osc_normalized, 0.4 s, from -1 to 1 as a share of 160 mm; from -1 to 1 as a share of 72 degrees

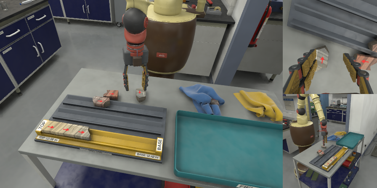R 525 -96 100, 0 1 -100, 35 -94 -1, 63. Base. Camera 1110 5 583, -74 -9 -67, -15 99 3

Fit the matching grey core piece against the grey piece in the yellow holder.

[-0.190, 0.121, -0.001, -0.015, 0.000, -0.117, 0.05, 0.000, 0.000, 0.000]
